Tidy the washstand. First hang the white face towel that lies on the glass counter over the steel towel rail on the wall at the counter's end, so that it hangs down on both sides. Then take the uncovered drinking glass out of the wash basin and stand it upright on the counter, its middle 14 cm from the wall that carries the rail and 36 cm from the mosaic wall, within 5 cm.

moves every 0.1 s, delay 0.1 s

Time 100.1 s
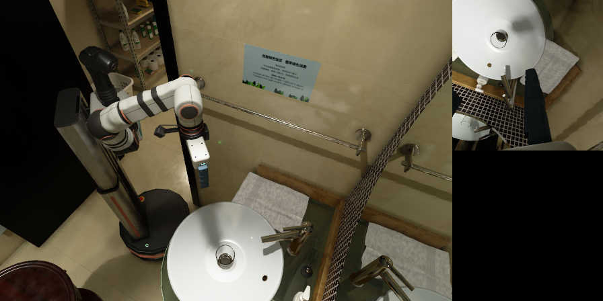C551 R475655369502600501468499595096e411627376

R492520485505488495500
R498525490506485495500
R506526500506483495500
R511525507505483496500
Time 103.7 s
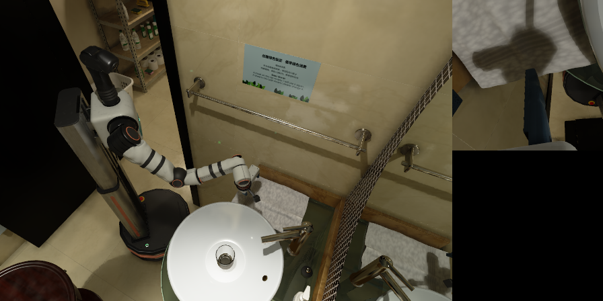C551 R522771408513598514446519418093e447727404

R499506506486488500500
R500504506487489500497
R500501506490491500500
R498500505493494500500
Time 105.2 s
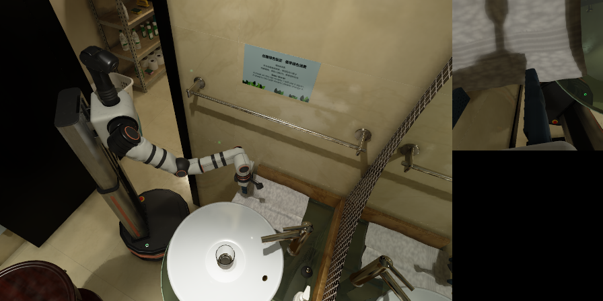C551 R522774411512599495464500407084e448726415

R501525499500500499500
R501528499
R501526499
R501521500
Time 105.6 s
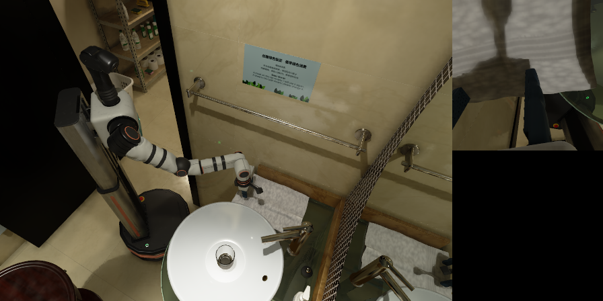C551 R523785410512599495463500407084e449726415

R500516501
R499513501
R498511501
R499506501
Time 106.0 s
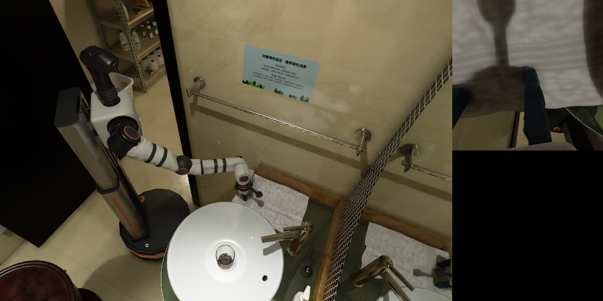C551 R523792410512599495463500407084e450725416

hold
R498502500
hold
R498501500500500500490
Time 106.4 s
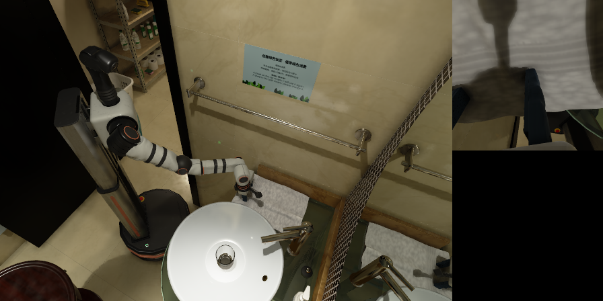C551 R523792410513599496464501407084e450725416

R499501501
R499501502499500501479
R499501502
R499502502500500500488
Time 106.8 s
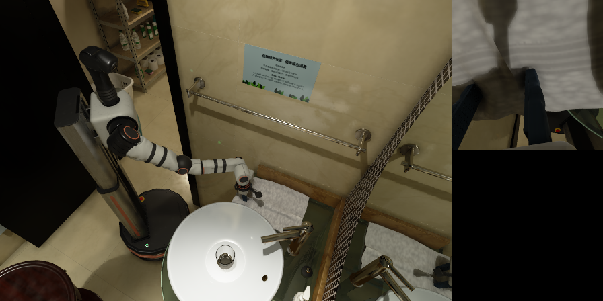C551 R523792411512599495464500407063e450724417

R499501502
R499501502499500500489
hold
R499501502500500501490
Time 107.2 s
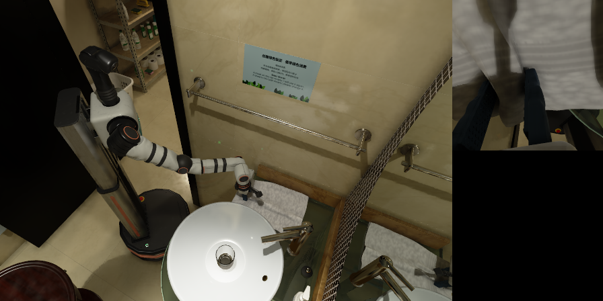C551 R524792411513599495464500407041e450724417

hold
R499502502499500500489
hold
R499501502500500500489
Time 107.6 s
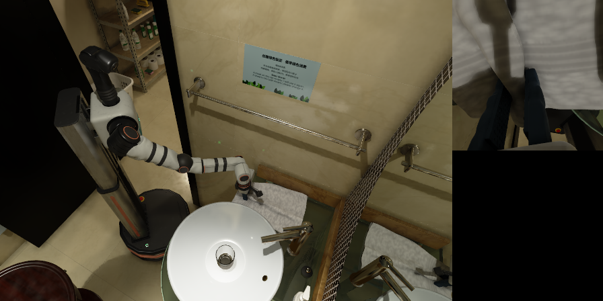C551 R524792412513599495464500407021e451723418

hold
R499502502500500500487
R499501502
R499501502
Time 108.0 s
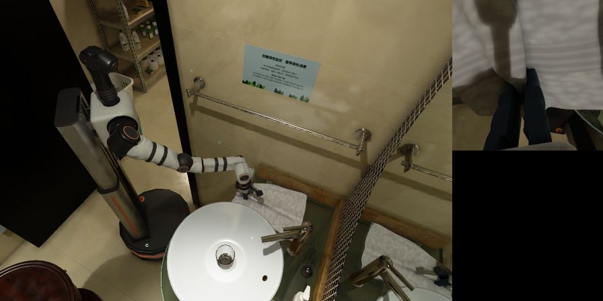C551 R524792413513599496464501407010e451723418

hold
hold
hold
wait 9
R501489502
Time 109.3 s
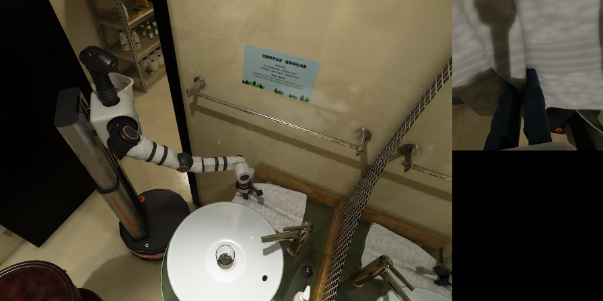C551 R524792413513599495464500407009e451723418

R504475502
R505463501
R506455501502501500500
R509451499506503498500
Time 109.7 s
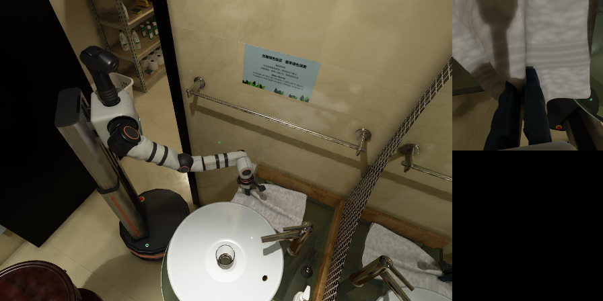C551 R527777413513599497463502407009e452722417

R512450496509504496500
R513450495511504494500
R512450496513505493500
R511449496515505492500
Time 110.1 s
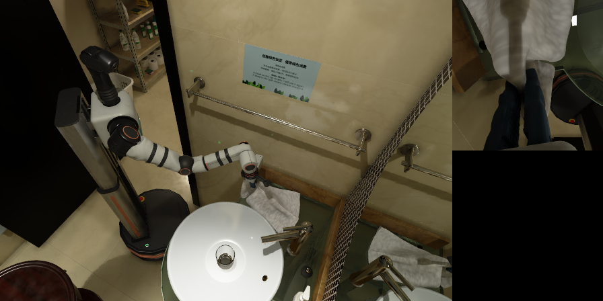C551 R533756411522597511458520411009e455719410

R510449495515505492500
R510450494514505492500
R510454494514505492500
R508463496511504494500
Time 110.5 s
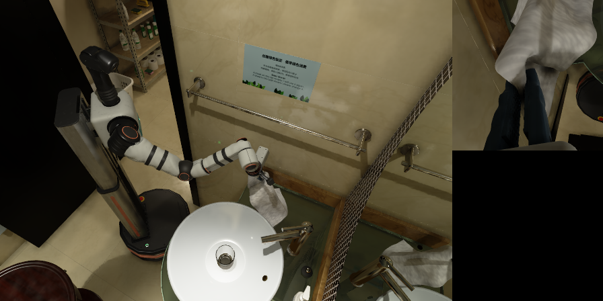C551 R538735409535589529456543421009e456714400

R506474497507503495500
R503486499504501497500
R500495501
hold
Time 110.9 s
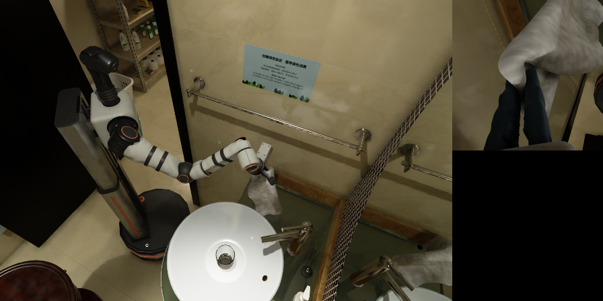C551 R539728408539586534456550425009e457711397

hold
hold
hold
hold
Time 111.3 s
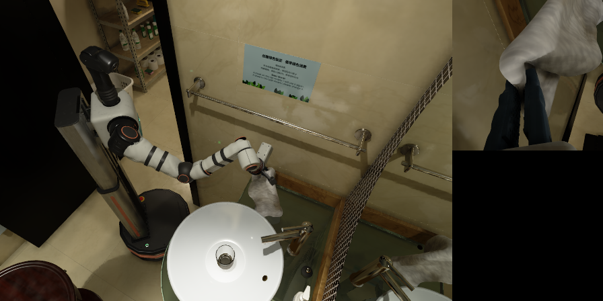C551 R540728408539586534456550425009e457711397

hold
hold
hold
hold
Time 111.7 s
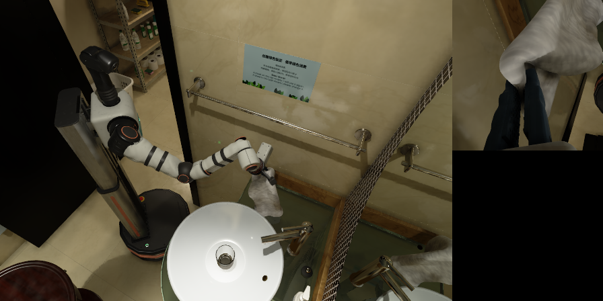C551 R540728408539586534456550425009e457711397

hold
hold
hold
hold
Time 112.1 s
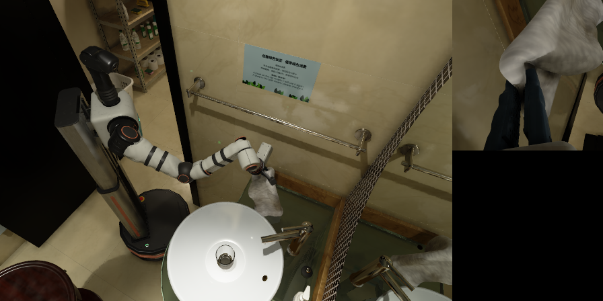C551 R540728408539586534456550425009e457711397

hold
hold
hold
hold
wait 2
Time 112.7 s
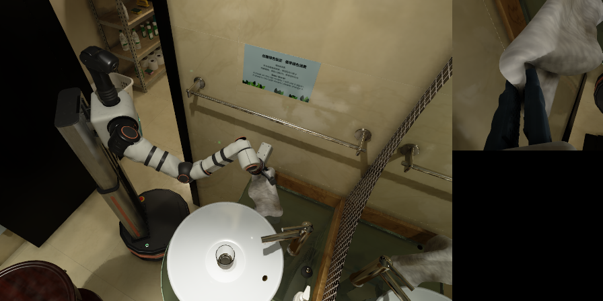C551 R540728408539586534456550425009e457711397

hold
hold
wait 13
R500483499504501497500
R501467497507501495500
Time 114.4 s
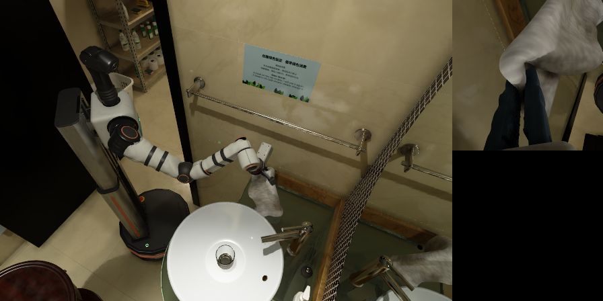C551 R540726408540584535456552426009e457711396

R500455496510501493500
R500449496512501491500
R501445495512501490500
R502444494513500491500
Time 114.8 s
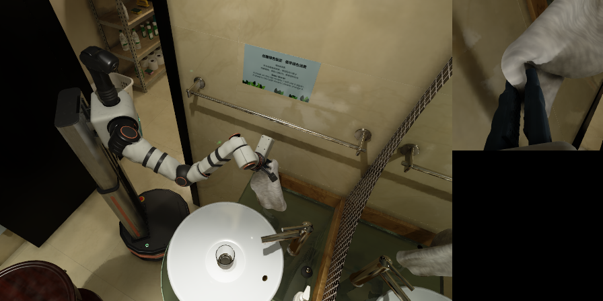C551 R541704405551572547462567437009e457704389

R502443494513500491500
R502443495513501490500
R499442499513501490500
R497442502513501490500
